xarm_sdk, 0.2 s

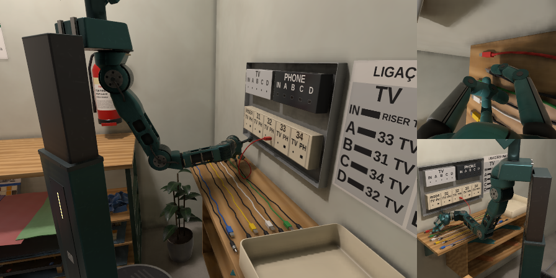R 586 -207 41, 73 23 -64, -61 -19 -77, 27, tips 0 30 107, 16 9 153, -15 9 152. Base. Camera -421 -826 493, 75 60 -30, 63 -78 1
arm.set_servo_cartesian([585.8, -207.2, 40.5, -130.1, 0.1, -72.4])
arm.set_gripper_position(157)
arm.move_thumb(0.0, 29.5, 106.7)
arm.move_index(16.0, 9.3, 152.6)
arm.move_middle(-15.4, 8.9, 152.3)
base.move(0.0, 0.0, 0.0)

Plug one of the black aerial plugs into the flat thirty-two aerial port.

arm.set_servo_cartesian([581.7, -208.9, 20.4, -130.1, 0.1, -69.4])
arm.move_thumb(0.0, 29.4, 106.7)
arm.move_index(15.8, 9.4, 152.6)
arm.move_middle(-15.1, 9.3, 152.3)
